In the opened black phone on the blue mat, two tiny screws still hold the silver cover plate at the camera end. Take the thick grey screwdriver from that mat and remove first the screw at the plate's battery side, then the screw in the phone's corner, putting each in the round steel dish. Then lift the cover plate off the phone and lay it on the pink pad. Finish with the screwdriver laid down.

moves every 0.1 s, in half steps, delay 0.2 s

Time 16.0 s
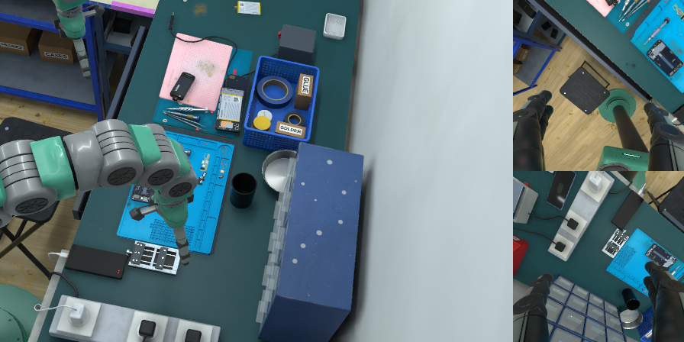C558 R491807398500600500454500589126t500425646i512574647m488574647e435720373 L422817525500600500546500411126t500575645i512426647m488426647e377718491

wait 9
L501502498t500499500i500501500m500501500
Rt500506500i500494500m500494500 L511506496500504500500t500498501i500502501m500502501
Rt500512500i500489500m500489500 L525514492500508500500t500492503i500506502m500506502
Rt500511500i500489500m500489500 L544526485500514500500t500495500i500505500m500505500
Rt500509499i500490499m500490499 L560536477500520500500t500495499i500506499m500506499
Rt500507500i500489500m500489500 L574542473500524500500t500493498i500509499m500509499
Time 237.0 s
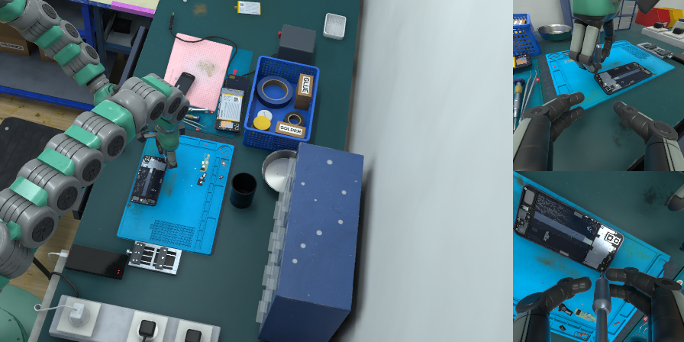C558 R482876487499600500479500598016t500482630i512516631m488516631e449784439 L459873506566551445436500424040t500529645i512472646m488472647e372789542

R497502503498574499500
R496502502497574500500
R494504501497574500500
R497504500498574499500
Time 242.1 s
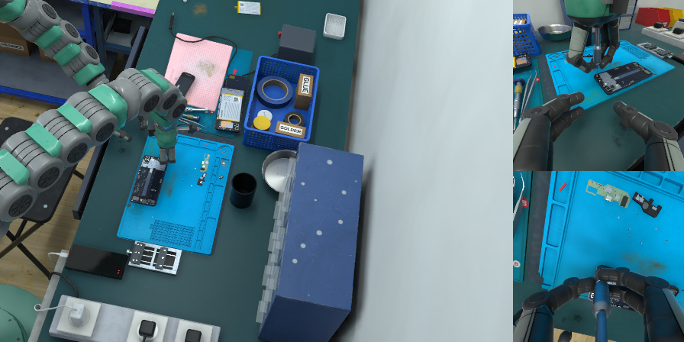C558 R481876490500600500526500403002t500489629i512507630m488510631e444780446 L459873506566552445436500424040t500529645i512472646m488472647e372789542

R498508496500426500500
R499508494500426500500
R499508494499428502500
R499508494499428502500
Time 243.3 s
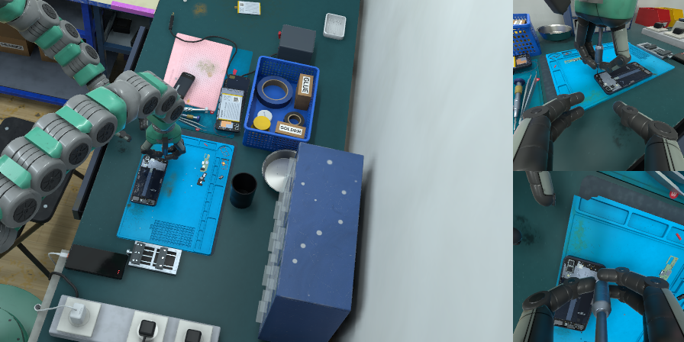C558 R480876488500600500597500525001t500489629i512506630m488509631e444779444 L459873506566551445436500424040t500529645i512472646m488472647e372789542

R503508497500476500500
R504508495500452500500
R502508494500442500500
R504508495498442499500
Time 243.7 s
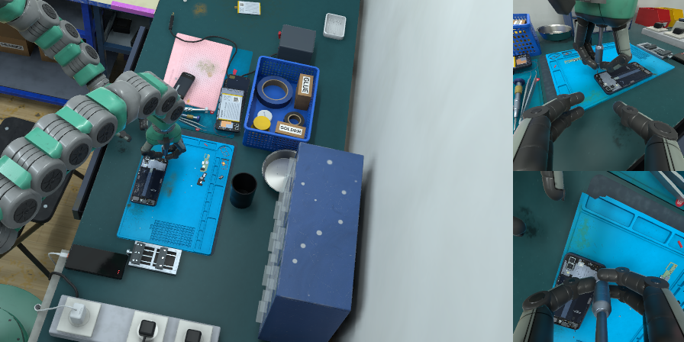C558 R480876488500600501593500537001t500490629i512506630m488509630e445779443 L459873506566551445436500424040t500529645i512472646m488472647e372789542

R504508495497442500500
R504508495499442502500
R504508495500440500500
R505508497500440500500
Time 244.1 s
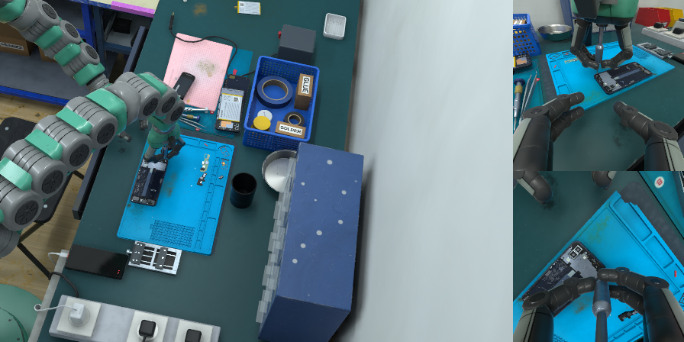C558 R481876488500600500574500567001t500490629i512507630m488509630e445779443 L459873506566552445436500424040t500529645i512472646m488472647e372789542

R505506497500442500500
R505506497500442500500
R504506498498442499500
R506506499498442499500
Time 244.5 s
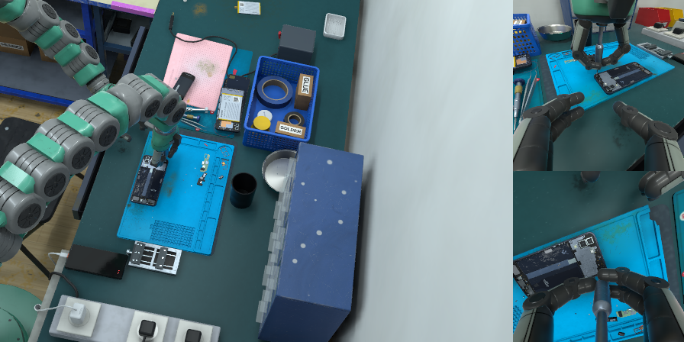C558 R481876487500600501540499592001t500490629i512507630m488509630e446779441 L459873506566552445436500424040t500529645i512472646m488472647e372789542

R506506499500442500500
R504506501500440500500
R504506501500440500500
R504506501500442500500
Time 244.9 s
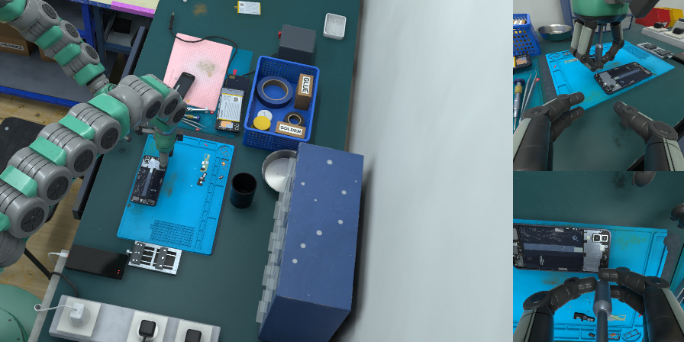C558 R482876487500600501494499600001t500490629i512507631m488509631e447781440 L459873506566552445436500424040t500529645i512472646m488472647e372789542

R503506500499442502500
R503506500497442500500
R504506501500440500500t500503499
R503504503500440500500
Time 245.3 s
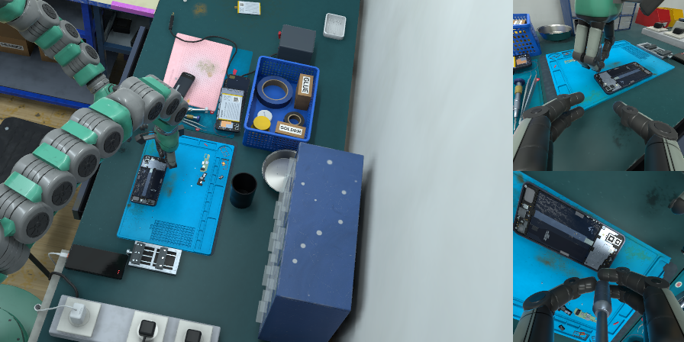C558 R483876487500600500454500589001t500490629i512507631m488510631e449784439 L459873506566552445436500424040t500529645i512472646m488472647e372789542

R503504503500442500500
R500504503500442500500i500497499
R500504503500440500500
R500504503500440500500m500496498
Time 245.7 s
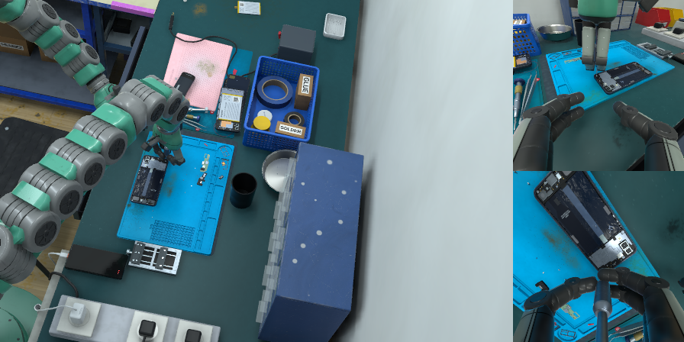C558 R483876488500600500422500563001t500491629i512507631m488510631e451788437 L459873506566552445436500424040t500529645i512472646m488472647e372789542

R502504504502442501500
R500504503502446501500
R500504500500464500500
hold
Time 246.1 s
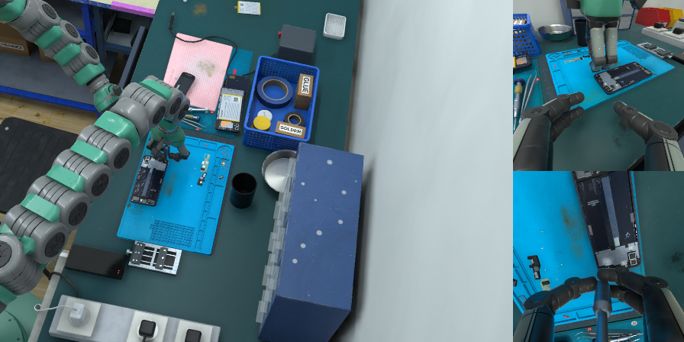C558 R484876488500600500405500530000t500491629i512506631m488509631e452792435 L459873506566552445436500424040t500529645i512472646m488472647e372789542

R500502500
hold
hold
hold
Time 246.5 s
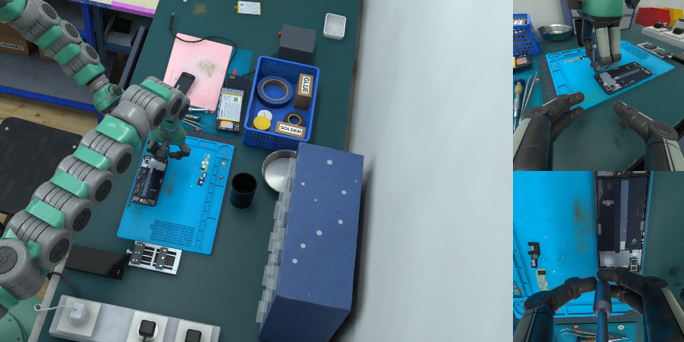C558 R484876488500600500401500516000t500491629i512506631m488509631e453794434 L459873506566552445436500424040t500529645i512472646m488472647e372789542

hold
hold
R500500500
hold
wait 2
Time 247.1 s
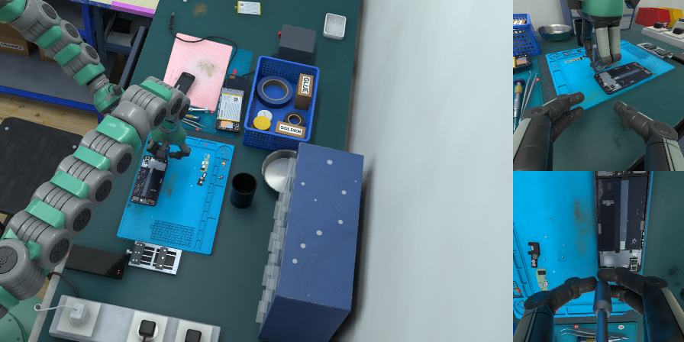C558 R484876488500600500401500515000t500491630i512506631m488509631e453794434 L459873506566551445436500424040t500529645i512472646m488472647e372789542

hold
R500500500
R500498500
hold
R500496500
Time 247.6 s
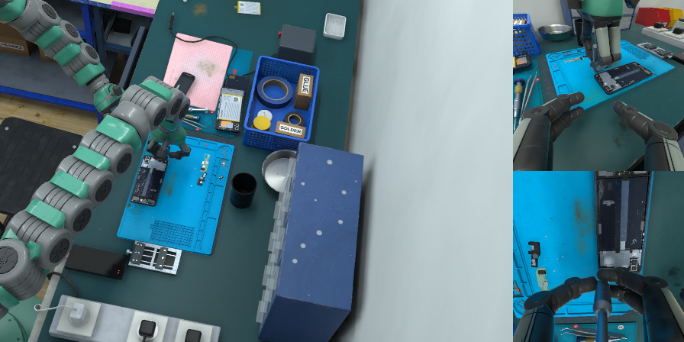C558 R484876488500600500401500515000t500491630i512506631m488509631e453794434 L459873506566551445436500424040t500529645i512472646m488472647e372789542

R500494500
R500492500
R500492500
R498488499
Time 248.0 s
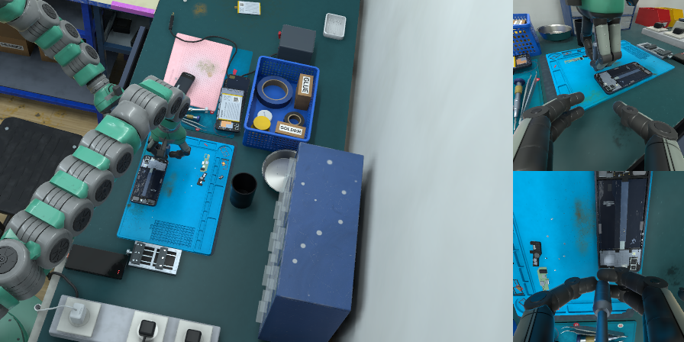C558 R484875488500600500401500515000t500490630i512506631m488509631e453794434 L459873506566552445436500424040t500529645i512472646m488472647e372789542

R498486499
R500486500
R500488500
R500492500
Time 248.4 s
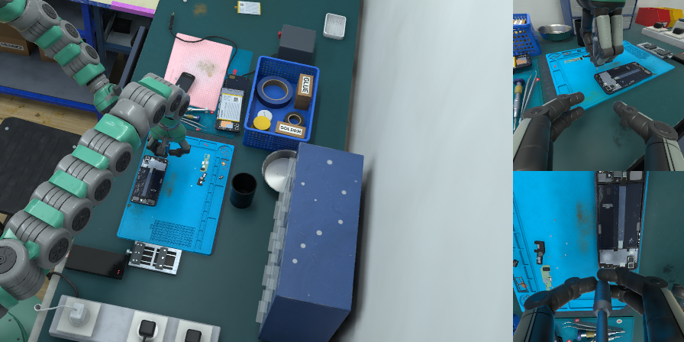C558 R484872488500600500401500515000t500490630i512506631m488509631e453792434 L459873506566551445436500424040t500529645i512472646m488472647e372789542

hold
hold
hold
hold
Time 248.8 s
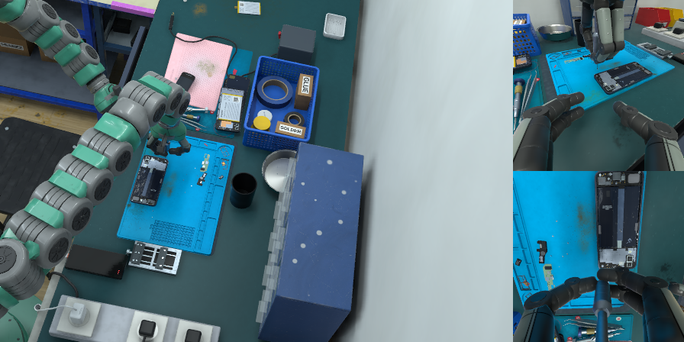C558 R484871488500600500401500515000t500490630i512506631m488509631e453792434 L459873506566552445436500424040t500529645i512472646m488472647e372789542

hold
hold
hold
hold
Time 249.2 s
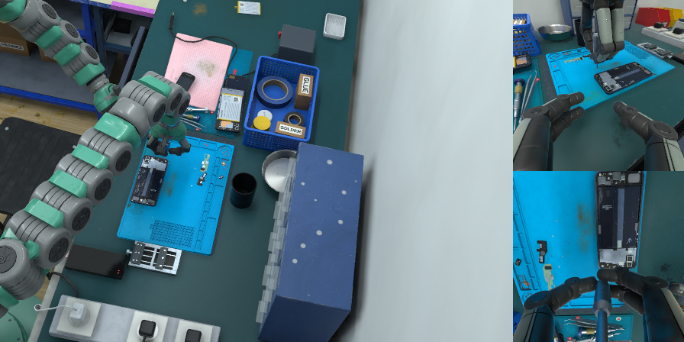C558 R484871488500600500401500515000t500490630i512506631m488509631e453792434 L459873506566552445436500424040t500529645i512472646m488472647e372789542

hold
hold
hold
hold
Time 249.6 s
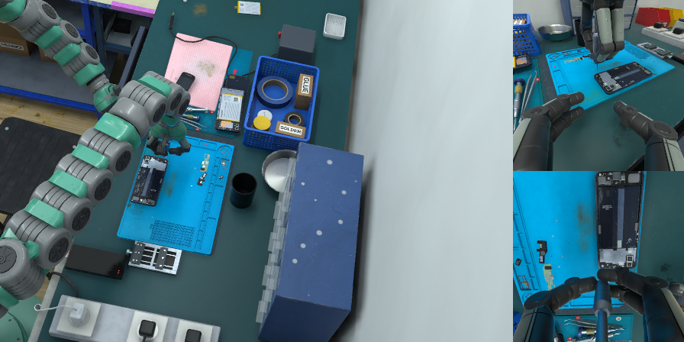C558 R484871488500600500401500515000t500490630i512506631m488509631e453792434 L459873506566552445436500424040t500529645i512472646m488472647e372789542

hold
hold
hold
hold
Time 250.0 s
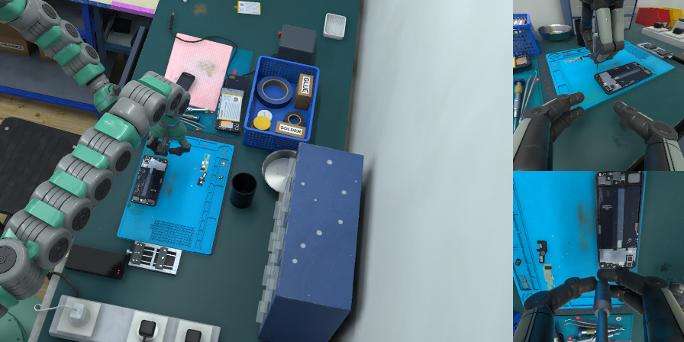C558 R484871488500600500401500515000t500490630i512506631m488509631e453792434 L459873506566552445436500424040t500529645i512472646m488472647e372789542

hold
hold
hold
hold
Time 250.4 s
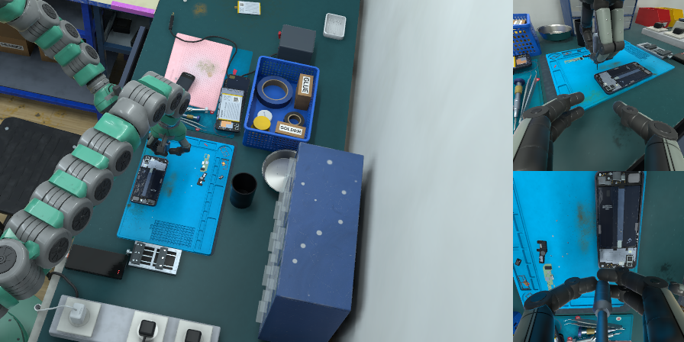C558 R484871488500600500401500515000t500490630i512506631m488509631e453792434 L459873506566552445436500424040t500529645i512472646m488472647e372789542

hold
hold
hold
hold
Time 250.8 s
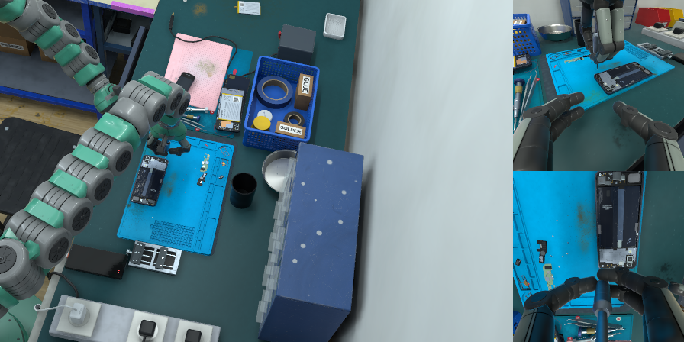C558 R484871488500600500401500515000t500490630i512506631m488509631e453792434 L459873506566552445436500424040t500529645i512472646m488472647e372789542

hold
hold
hold
hold
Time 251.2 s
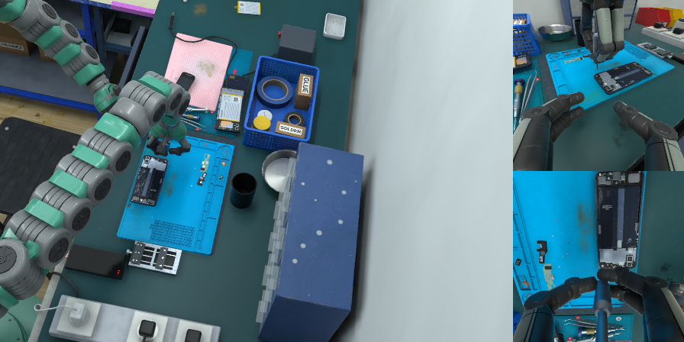C558 R484871488500600500401500515000t500490630i512506631m488509631e453792434 L459873506566552445436500424040t500529645i512472646m488472647e372789542

hold
hold
hold
hold
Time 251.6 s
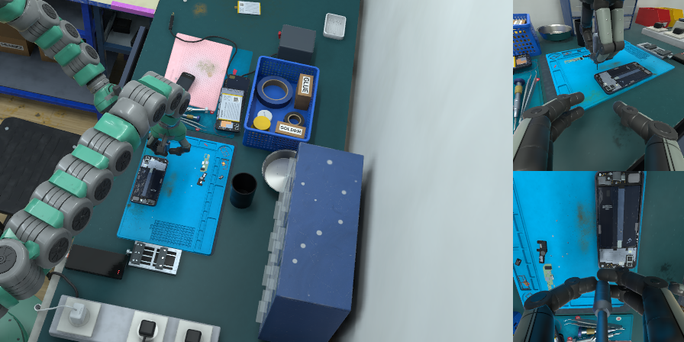C558 R484871488500600500401500515000t500490630i512506631m488509631e453792434 L459873506566552445436500424040t500529645i512472646m488472647e372789542

hold
hold
hold
hold
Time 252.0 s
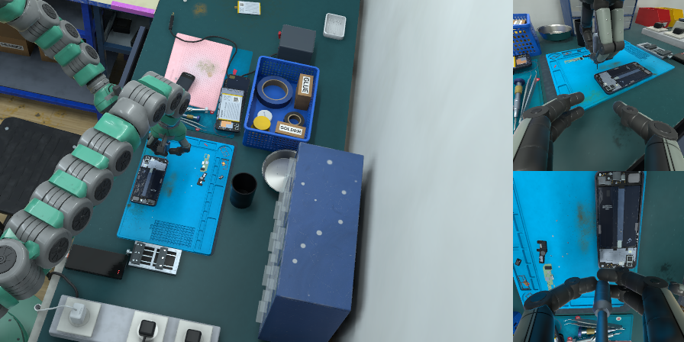C558 R484871488500600500401500515000t500490630i512506631m488509631e453792434 L459873506566552445436500424040t500529645i512472646m488472647e372789542

hold
hold
hold
hold
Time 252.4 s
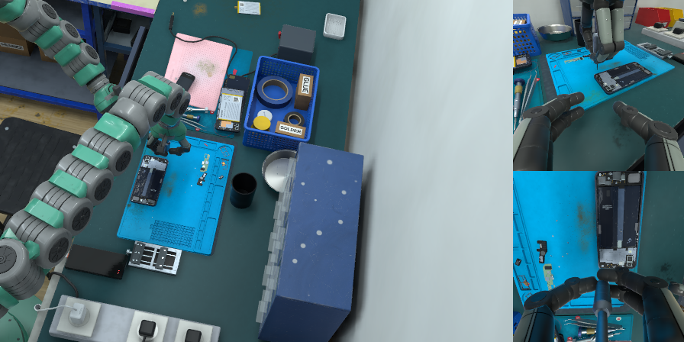C558 R484871488500600500401500515000t500490630i512506631m488509631e453792434 L459873506566552445436500424040t500529645i512472646m488472647e372789542

hold
R500494500500510500500
R503490500500522500500
R504482498500540500500e495468506
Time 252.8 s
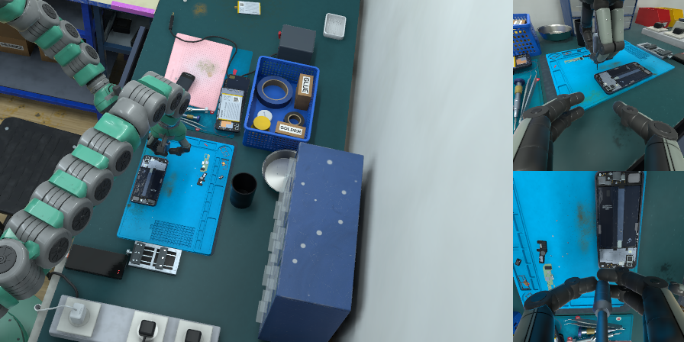C558 R484871488500600500401500516000t500490630i512506631m488509631e453792434 L459873506566552445436500424040t500529645i512472646m488472647e372789542

R508476496500558500500e492456509
R508466496500574500500
R510462498500584500500
R510464498500588500500
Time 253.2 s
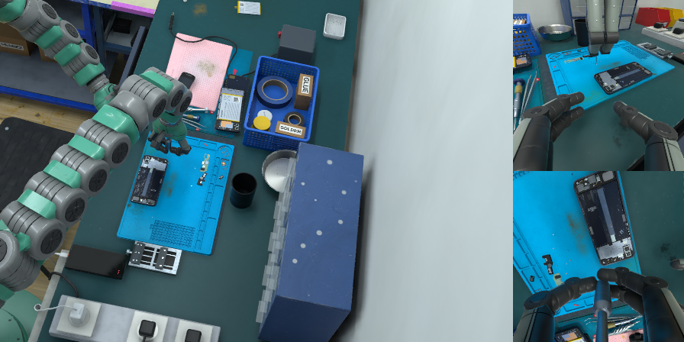C558 R485865488500600501417500555000t500490630i512506631m488509631e451783435 L459873506566551445436500424040t500529645i512472646m488472647e372789542

R511462499500590500500
R515466497500590500500
R523472498503588500500
R533478498507588498500
